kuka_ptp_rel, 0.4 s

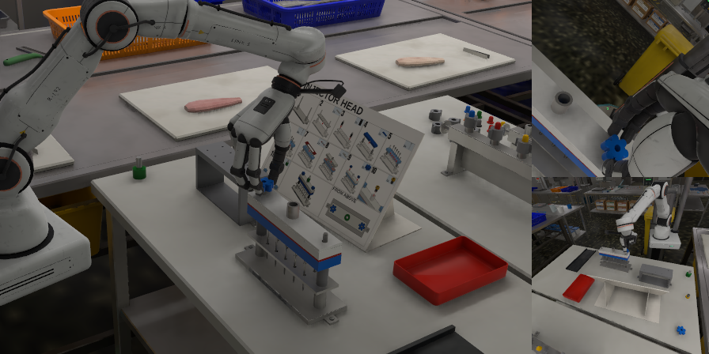R joints 26 33 74 -66 134 104, 495 -300 1048, 0 0 -100, -100 -3 0, 32, tips 20 37 177, 35 89 178, 9 90 177, -15 61 80, -31 60 72. Torso joints 531. Base. Camera -518 -1332 1811, 62 63 -46, 72 -69 4

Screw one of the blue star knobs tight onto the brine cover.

PTP_REL {A1 0.25, A2 0.19, A3 -0.32, A4 0.24, A5 0.55, A6 0.48}
GRIP(31.5)
SET_thumb({thumb_x -2.3, thumb_y -15.7, thumb_z 3.1})
SET_index({index_x 2.3, index_y 10.0, index_z 2.3})
SET_middle({middle_x 0.4, middle_y 6.8, middle_z 2.5})
